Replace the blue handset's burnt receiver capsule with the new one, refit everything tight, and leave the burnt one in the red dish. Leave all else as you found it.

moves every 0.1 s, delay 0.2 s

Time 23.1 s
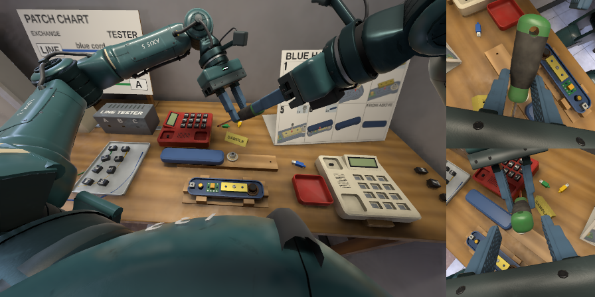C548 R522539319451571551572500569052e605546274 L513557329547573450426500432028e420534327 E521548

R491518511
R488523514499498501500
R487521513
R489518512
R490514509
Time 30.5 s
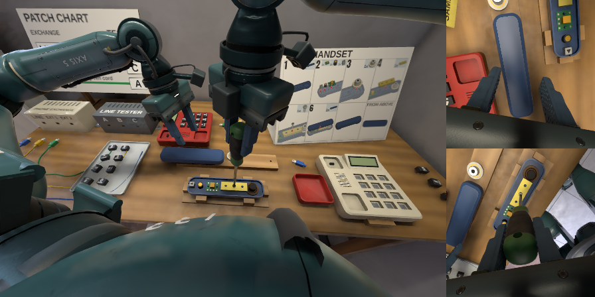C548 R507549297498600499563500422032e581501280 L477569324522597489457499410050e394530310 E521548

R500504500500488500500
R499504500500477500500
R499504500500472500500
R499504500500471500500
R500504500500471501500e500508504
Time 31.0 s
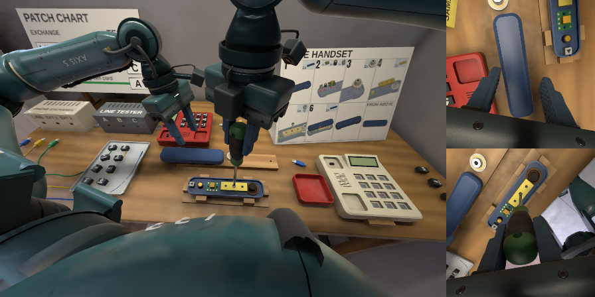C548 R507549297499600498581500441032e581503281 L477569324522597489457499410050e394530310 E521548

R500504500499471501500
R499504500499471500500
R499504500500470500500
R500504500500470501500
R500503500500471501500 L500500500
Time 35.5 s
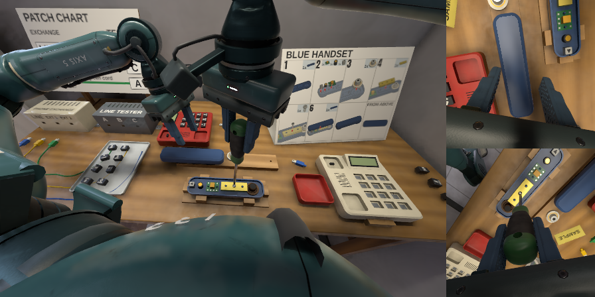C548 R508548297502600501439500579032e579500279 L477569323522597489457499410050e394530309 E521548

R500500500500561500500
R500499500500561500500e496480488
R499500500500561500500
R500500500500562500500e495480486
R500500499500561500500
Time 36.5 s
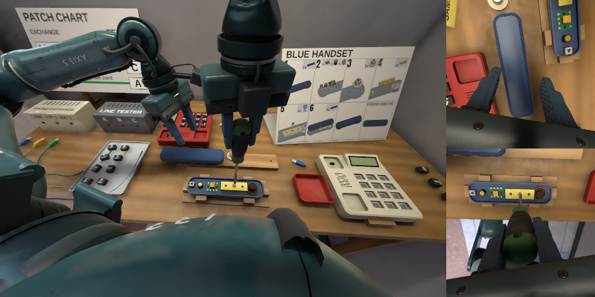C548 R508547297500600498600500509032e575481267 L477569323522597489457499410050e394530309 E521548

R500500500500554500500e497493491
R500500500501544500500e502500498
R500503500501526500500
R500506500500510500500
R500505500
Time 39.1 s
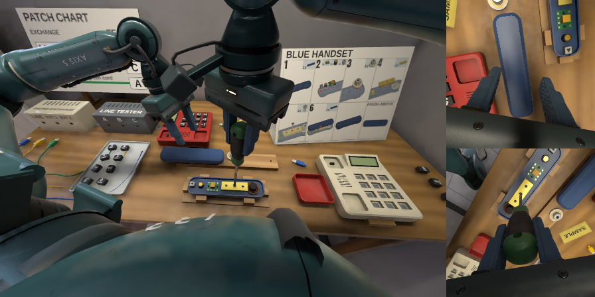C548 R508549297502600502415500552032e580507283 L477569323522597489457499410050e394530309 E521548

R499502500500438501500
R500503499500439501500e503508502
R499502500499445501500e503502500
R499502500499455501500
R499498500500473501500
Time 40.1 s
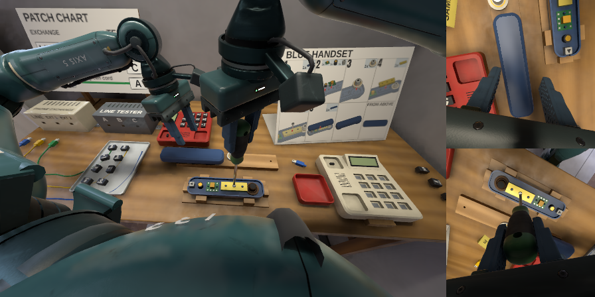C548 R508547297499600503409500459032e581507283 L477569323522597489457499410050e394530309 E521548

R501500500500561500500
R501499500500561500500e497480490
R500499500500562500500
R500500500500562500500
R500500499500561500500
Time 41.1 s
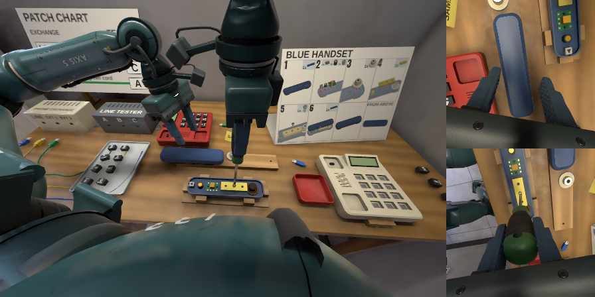C548 R508548297502600499513501599032e578491274 L477569323522597489457499410050e394530309 E521548

R500500500501561500500e492480484
R500500499501561500500
R500499499500561500500e489480481
R500499500500561500500
R499499501501561500500
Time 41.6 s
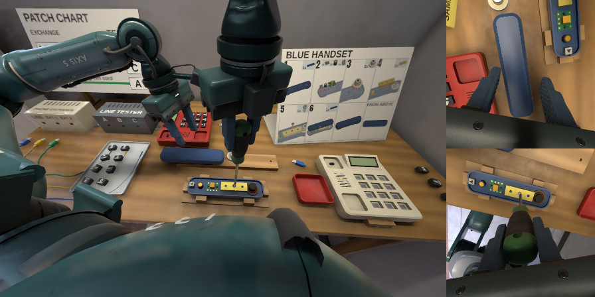C548 R508548297501600497598500521032e572478264 L477569323522597489457499410050e394530309 E521548

R499500500501560500500e496493492
R500500500500554501500e506503503
R501501500500544501500e508506506
R500504500500526500500
R499507500500510500500
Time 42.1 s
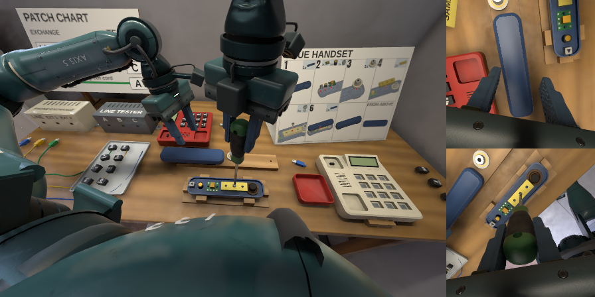C548 R507548297498600498570500429032e572476261 L477569323522597489457499410050e393530309 E521548

hold
R501502500
hold
hold
R500502500500475499500
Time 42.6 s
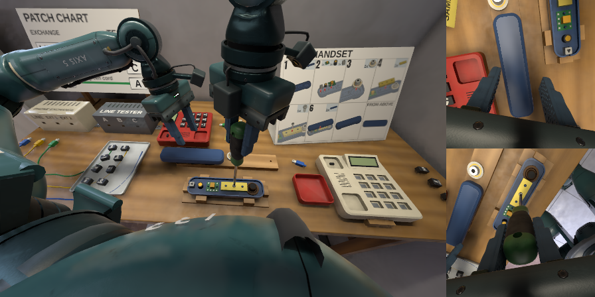C548 R507549297497600498563501423032e572476262 L477569323522597489457499410050e394530309 E521548

R500502500500450499500
R500502500500439500500e511522520
R501502500499438500500
R501502500500437500500e508521517
R501502501499437500500
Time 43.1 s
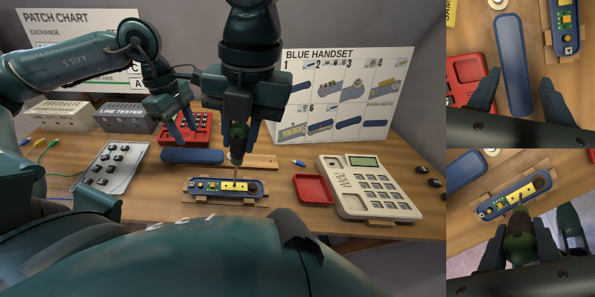C548 R507549297500600498599500490032e576484269 L477569323522597489457499410050e394530309 E521548

R501502501499438500500e506521515
R500502501500437500500
R500502500500437500500e504519513
R500502501500437500500
R500502501500438500500
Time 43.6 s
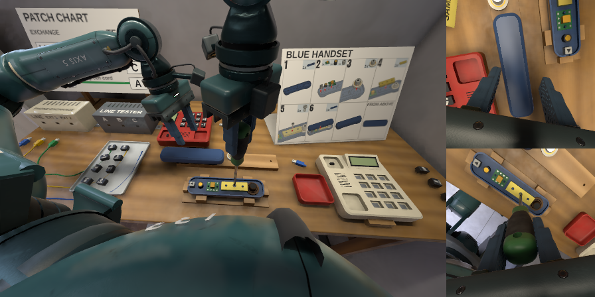C548 R508549297502600498552500585032e578494277 L477569323522597489457499410050e394530309 E521548

R500502501500438500500e503519510
R500502501500438501500
R500502500500437501500e503519508
R500502500500437501500
R499502500500437500500e502518507
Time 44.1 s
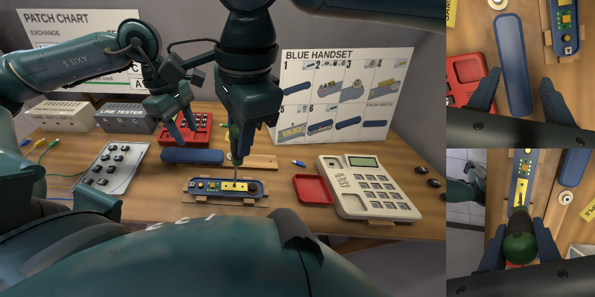C548 R508549297502600501446500584032e579504282 L477569323522597489457499410050e393530309 E521548

R499502500500438500500e501515506
R499502500499438501500e503506501
R499502500499437501500
R499503500499438501500e503505501
R499503500499444501500e503501500
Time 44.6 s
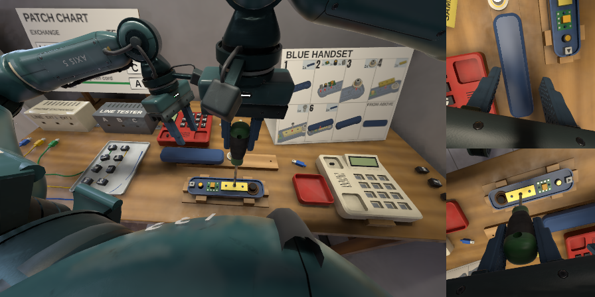C548 R508549297500600503401501488032e580510284 L477569323522597489457499410050e394530309 E521548

R499502500499455501500
R499498500500473501500
R499494500500493501500
R500494500500522501500e501491496
R501497500500547500500e500483493
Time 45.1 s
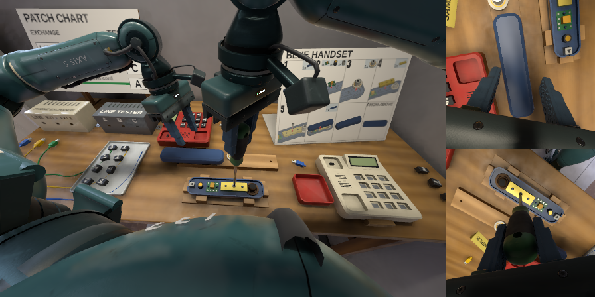C548 R507548297498600502427500432032e580511284 L477569323522597489457499410050e394530309 E521548

R501499500500559500500
R501499500500561500500e499480491
R501500500500561500500
R501500501500562500500e497480490
R500500500500562500500
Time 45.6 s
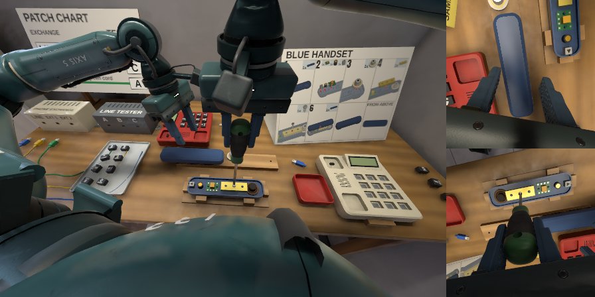C548 R508547297500600502403500524032e580501280 L477569323522597489457499410050e394530309 E521548

R500499500500562500500
R500500500500561500500
R500500500500561500500
R500500500500561500500e495482489
R500500500500561500500
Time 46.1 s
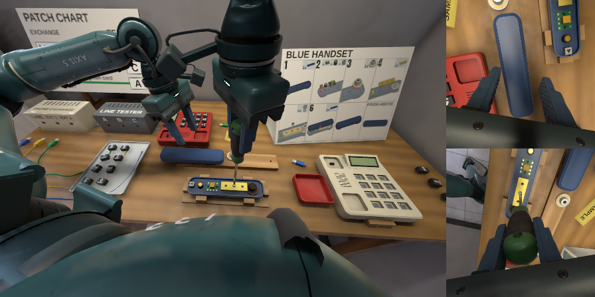C548 R508547297502600500480500598032e578493275 L477569323522597489457499410050e394530309 E521548

R500499500500561500500e493480486
R500500499500561500500
R500500499500561500500e491479484
R500500500500562500500
R500499500500562500500e489480482
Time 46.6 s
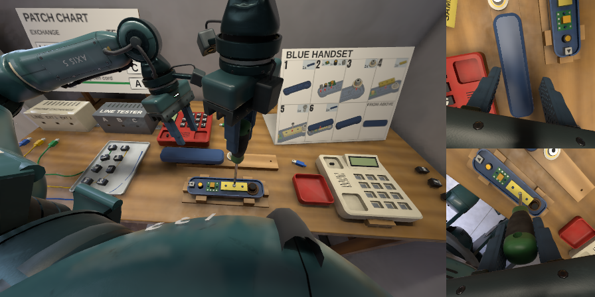C548 R508548297501600498579501561032e575483268 L477569323522597489457499410050e394530309 E521548

R500500500500561500500
R499500500501561500500
R499500500501560500500e493490489
R500499500500554500500e501499498
R500500500500544500500e508506506
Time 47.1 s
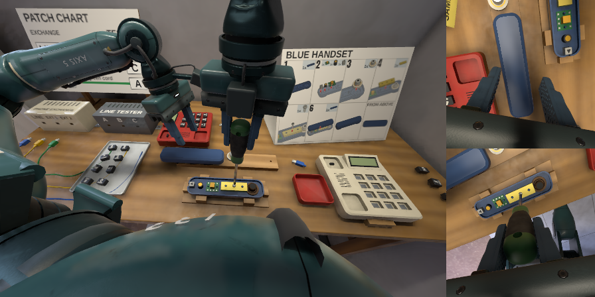C548 R507548297499600498589500455032e570474260 L477569323522597489457499410050e394530309 E521548

R500504500500526500500
R500507500500510500500
R500505500
hold
hold
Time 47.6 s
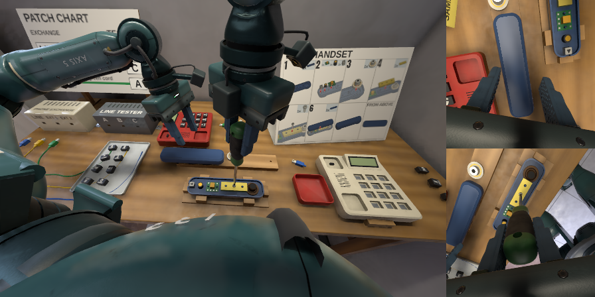C548 R507549297498600499563500422032e571476262 L477569323522597489457499410050e394530309 E521548

R500502500500475500500
R500502500500450500500
R501502500500438500500e513523520
R501502500499437500500
R501502501499437500500e508522517
R501502501499437500500
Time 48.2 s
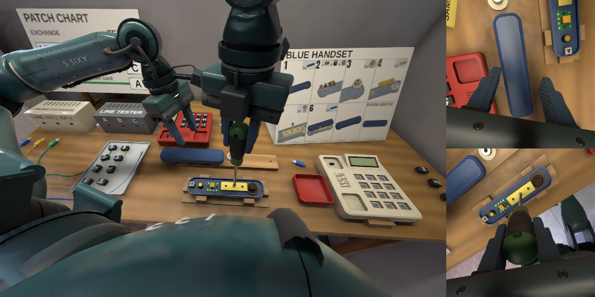C548 R507549297499600498598500479032e576484269 L477569323522597489457499410050e394530309 E521548

R501502500500438500500
R501502500500438500500e505520514
R500502501500438500500
R500502501500437500500e502519512
R500502501500437500500
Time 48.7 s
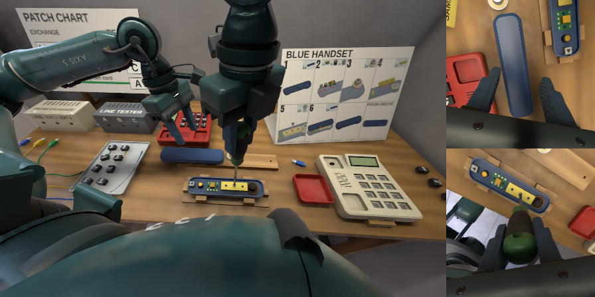C548 R508549297502600498562500579032e579495277 L477569323522597489457499410050e394530309 E521548

R500502501500437500500e503519510
R500502501500438500500
R500502500500437500500e502518508
R500502500500437501500
R500502500500437501500
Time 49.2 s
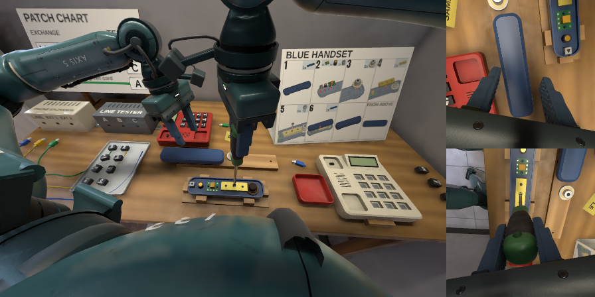C548 R508549297503600501456500590032e579504282 L477569323522597489457499410050e394530309 E521548

R499502500500438500500e502511504
R499502500500438500500e502503501
R499503500499437500500e502507502
R500503500499438501500e503504500
R499503500499445501500e503503500
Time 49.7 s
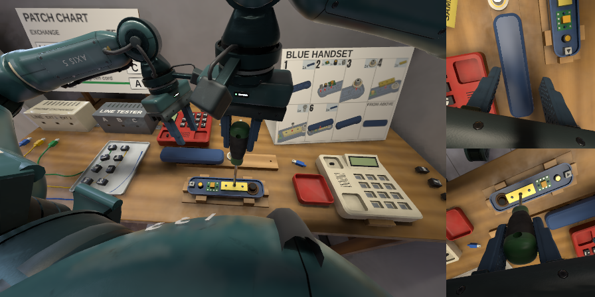C548 R508549297501600503400501499032e580510284 L477569323522597489457499410050e394530309 E521548

R499502500499455501500
R499498500499472500500
R500494500499493501500
R500494500500523501500
R501497500501547500500e501483493
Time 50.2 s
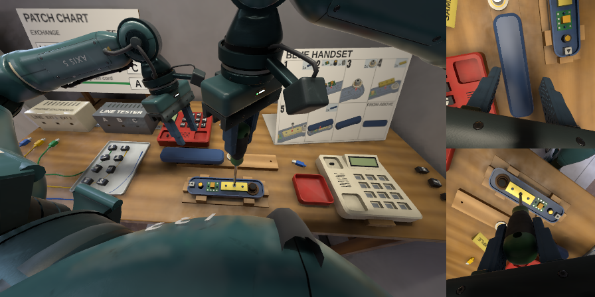C548 R507548297499600502428500431032e580511284 L477569323522597489457499410050e394530309 E521548

R500500500500559500500
R500499500500561500500e499480491
R501499501500561500500
R501499501500561500500e497479490
R500500500500561500500
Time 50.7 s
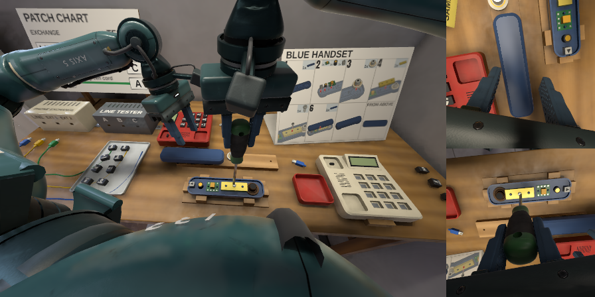C548 R508547297500600502401500513032e580502280 L477569323522597489457499410050e394530309 E521548

R500500499500562499500
R500500499500562500500
R501500500500561500500
R501500500500561500500e496483489
R500500500500562500500
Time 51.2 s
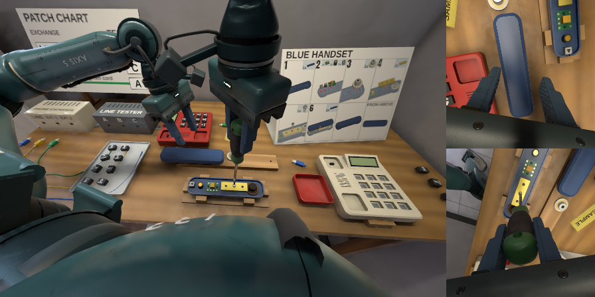C548 R508547297502600501458500591032e579495277 L477569323522597489457499410050e394530309 E521548

R499499500500561500500e493480486
R500499500500561500500
R500500500501561500500e492479484
R500500500501562500500
R500500499500561500500e489480482
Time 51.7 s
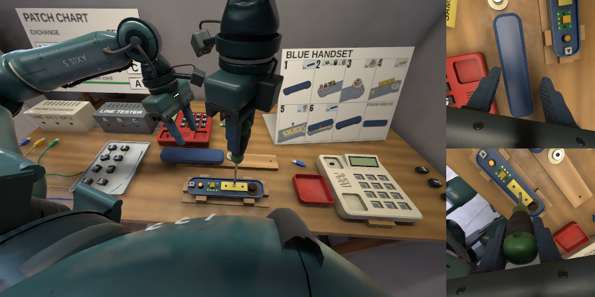C548 R508547297501600498572501569032e575483268 L477569323522597489457499410050e394530309 E521548

R500500500500561500500
R499499500500561500500
R499499500500560500500e493490489
R500500500500554500500e501499498
R500501500501544500500e508506506
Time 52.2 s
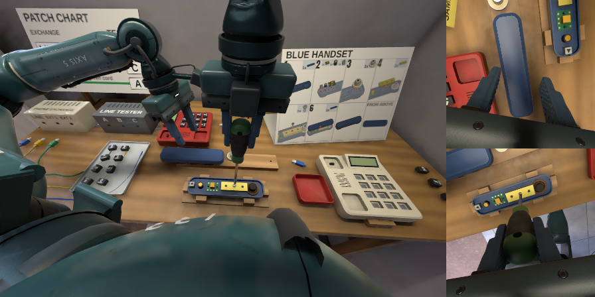C548 R507547297499600497597500476032e571475261 L477569323522597489457499410050e394530309 E521548

R500504500501526500500
R500507500500510500500
hold
hold
R500502500500475500500
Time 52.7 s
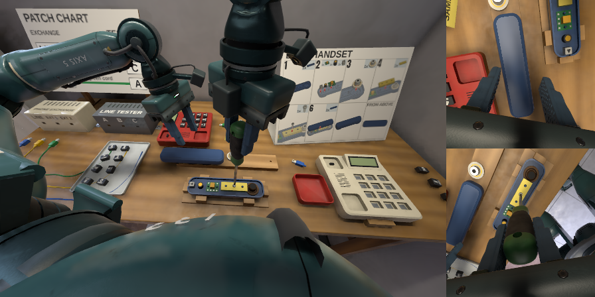C548 R507549297498600499563500423032e572476262 L477569323522597489457499410050e394530309 E521548

R500502500500450500500
R501502501499439500500e512523520
R501502501499438500500
R501502500500437500500e509522517
R501502500500437500500
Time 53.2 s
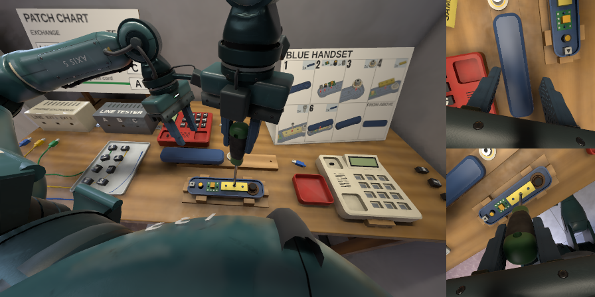C548 R507549297499600497598500479032e576484269 L477569323522597489457499410050e394530309 E521548

R501502501500437500500e505521515
R501502501499438500500
R501502501500438500500e503520513
R501502501500437500500
R500502501500437500500e502519511
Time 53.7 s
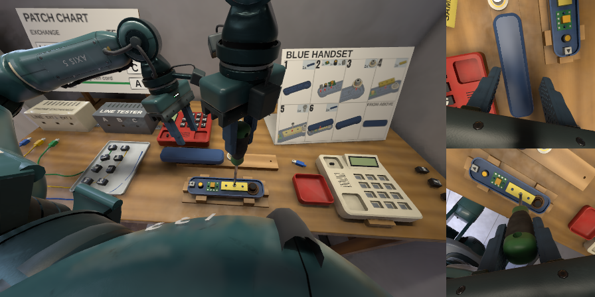C548 R508549297502600498562501579032e579495277 L477569323522597489457499410050e394530309 E521548

R500502501500437500500
R500502500500438500500e501517509
R500502500500437500500
R500502500500437500500
R500502501500438500500e501518507
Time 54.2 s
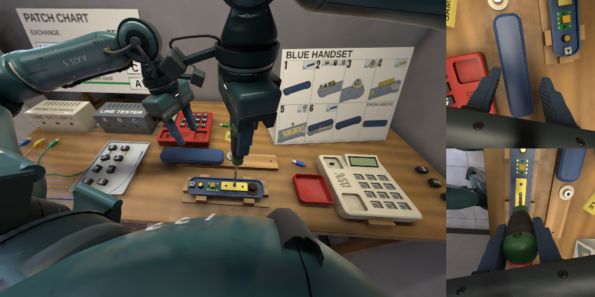C548 R508549297502600501456500590032e579505282 L477569323522597489457499410050e394530309 E521548

R499502501500438500500e502510503
R499502500500437500500e502505501
R499503500500437501500e503506501
R500503500499439501500e504501499
R499503500499445501500
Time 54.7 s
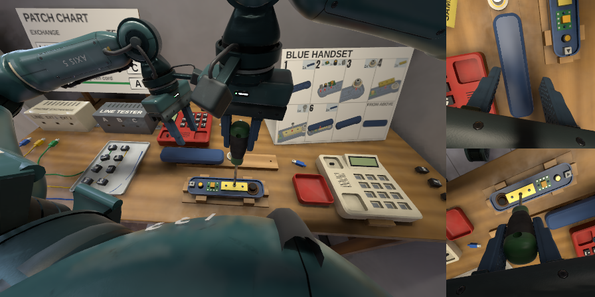C548 R508549297501600503400501499032e580509284 L477569323522597489457499410050e394530309 E521548

R499502500499454500500
R499498500499472500500
R500494500499493501500
R500494500500523501500e502488495
R501497500501548500500e501481492
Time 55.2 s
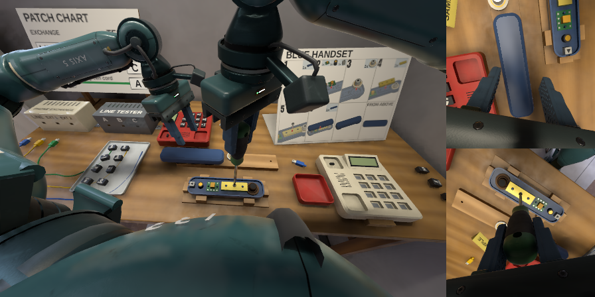C548 R508548297499600502428500431032e580512284 L477569323522597489457499410050e394530309 E521548

R501499500500559500500
R501500500500560500500e499482492
R501500501500561500500
R500500500500562500500e497479490
R500500500500561500500
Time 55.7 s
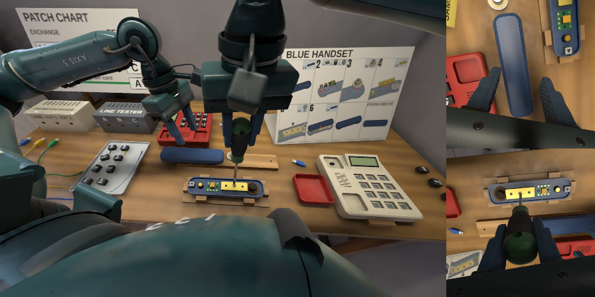C548 R508547297500600502401500513032e580502280 L477569323522597489457499410050e394530309 E521548

R500499500500561499500e496480489
R500499500500561500500
R500499500500562500500
R501500500500562500500
R500500500500561500500
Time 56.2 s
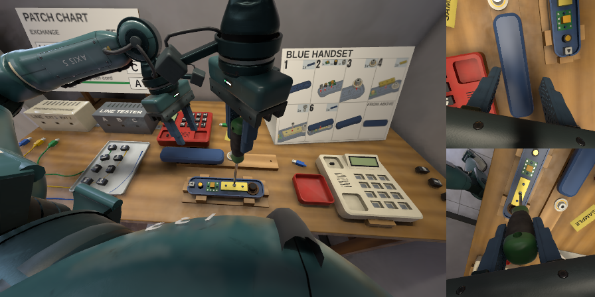C548 R508547297502600500469500595032e578492275 L477569323522597489457499410050e394530309 E521548

R500500500500561500500e494481487
R500500499500561500500
R500500499501562499500e492479484
R500500500500561500500
R499499500500561500500e489480482
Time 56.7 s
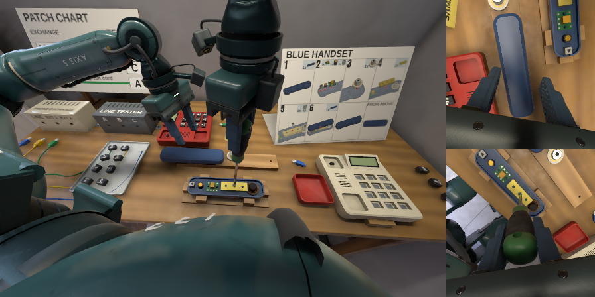C548 R508547297501600498572501569032e575483268 L477569323522597489457499410050e394530309 E521548

R500499500500561500500
R500500500501562500500
R500500500501560500500e493489488
R499500500500553500500e500498498
R499500500500544500500e504503504
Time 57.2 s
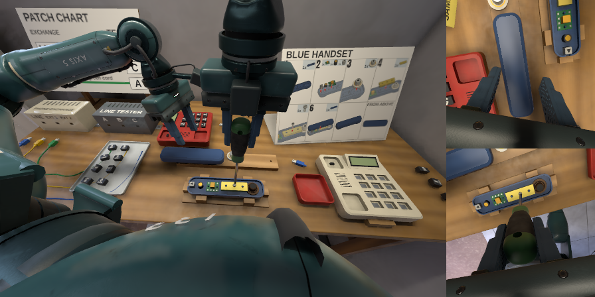C548 R508547297499600498594500465032e570475260 L477569323522597489457499410050e394530309 E521548

R500504500500527500500e505506506
R500507500e505506506
R500505500
hold
hold
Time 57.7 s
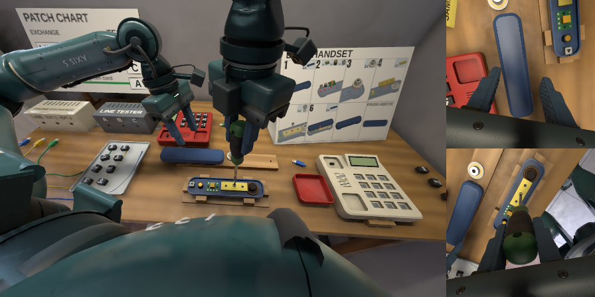C548 R507549297498600498563500423032e572477262 L477569323522597489457499410050e394530309 E521548

R501502500500475500500
R501502500500450500500
R501502500500439500500e511521519
R501502500500438500500
R500502500500437500500e507521516
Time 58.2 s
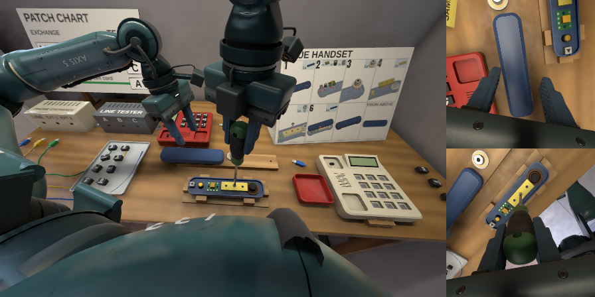C548 R507549297498600498586500448032e575481266 L477569323522597489457499410050e394530309 E521548

R501502501499437500500
R501502501499437500500e504521515
R501502501500437500500
R500502500500437500500e502519513
R500502500500437500500
